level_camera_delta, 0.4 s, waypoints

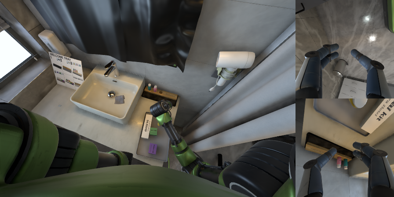R 97 760 353, -13 93 35, -93 1 -36, 40, tips 0 -29 146, 12 28 146, -12 28 146. L -475 949 -5, -34 94 3, 75 29 -59, 30, tips 0 24 145, 12 -23 146, -12 -23 146. Base. Camera 1692, 0 87 49, 100 0 0

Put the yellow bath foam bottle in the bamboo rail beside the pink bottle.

R514487384499495501499t500500500i500500500m500500500 L500500499500500500499t500500500i500500500m500500500 B500500500
